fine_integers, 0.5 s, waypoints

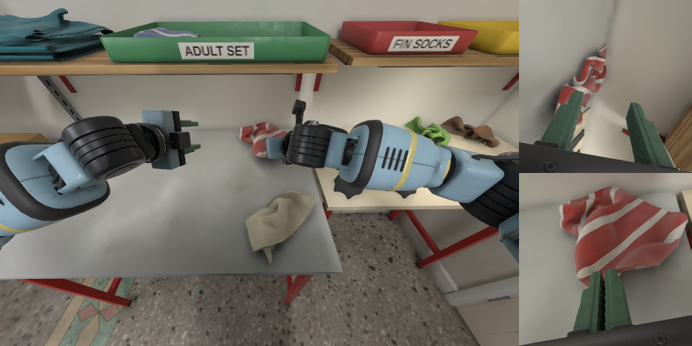R 653 -56 877, 80 17 -57, 21 -98 1, 3. L 605 167 943, 86 -23 -46, 47 0 88, 45. Base. Head 0 46. Camera 230 -1 1191, 70 0 -72, 0 -100 0
65332,-5643,87726,-26918,-2964,-14013,305,60477,16740,94272,16067,13982,7215,4546,0,0,0,12,7988

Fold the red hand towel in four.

65332,-5562,87732,-26927,-2975,-14014,599,60480,16839,94251,16059,13984,7207,4546,-424,4352,20,16,7999
